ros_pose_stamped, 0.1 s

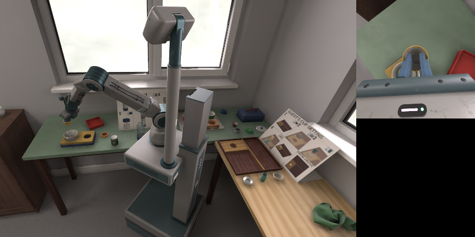R 704 153 137, 52 5 -86, 11 -99 1, 16. Base. Camera -393 771 917, 34 -75 -56, -89 -46 7
pose: {position: {x: 0.7039, y: 0.1535, z: 0.1370}, orientation: {x: -0.962, y: -0.054, z: -0.269, w: 0.011}}
gripper: {position: 0.0159}
base: {forward: 0.0000, left: 0.0000, turn_left: 0.000}

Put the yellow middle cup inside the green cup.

pose: {position: {x: 0.6615, y: 0.1675, z: 0.1330}, orientation: {x: -0.956, y: -0.117, z: -0.265, w: 0.034}}
gripper: {position: 0.0211}
